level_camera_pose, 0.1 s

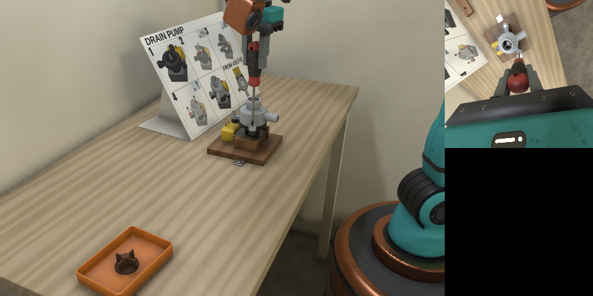R 72 276 922, 0 100 0, 76 0 -65, 32. Camera 526, 0 48 88, 100 0 0
R518569480500600500576500435032

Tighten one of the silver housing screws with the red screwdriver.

R518570480500600500521500402022
